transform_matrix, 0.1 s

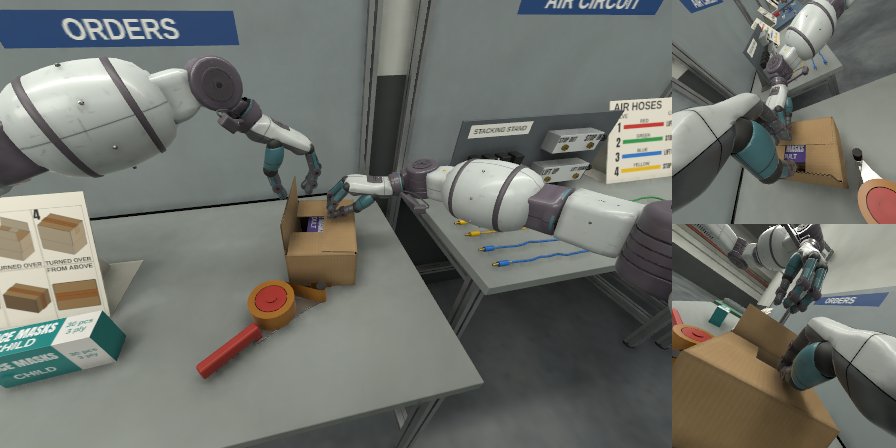R 832 0 140, 2 62 -78, 1 78 62, 0, tips 20 60 150, 28 69 155, 6 63 153. L 764 93 262, 1 0 -100, -46 89 -1, 39, tips 21 -28 153, 30 -88 154, 6 -88 154. Base. Head 0 38. Camera 237 0 568, 79 0 -61, 0 -100 0
right matrix: -1.000 0.013 0.018 0.832 0.021 0.783 0.622 0.000 -0.006 0.622 -0.783 0.140; gripper: 0.000; thumb: 0.020 0.060 0.150; index: 0.028 0.069 0.155; middle: 0.006 0.063 0.153
left matrix: -0.890 -0.457 0.007 0.764 -0.457 0.890 -0.004 0.093 -0.004 -0.007 -1.000 0.262; gripper: 0.039; thumb: 0.021 -0.028 0.153; index: 0.030 -0.088 0.154; middle: 0.006 -0.088 0.154
base: 0.000 0.000 0.000
head: -0.002 0.663

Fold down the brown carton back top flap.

right matrix: -1.000 0.014 0.015 0.832 0.020 0.788 0.616 -0.001 -0.004 0.616 -0.788 0.133; thumb: 0.025 0.080 0.141; index: 0.029 0.050 0.147; middle: 0.006 0.055 0.150
left matrix: -0.949 -0.315 0.003 0.754 -0.315 0.949 -0.015 0.100 0.002 -0.015 -1.000 0.272; gripper: 0.040; index: 0.030 -0.088 0.155
head: 0.000 0.663
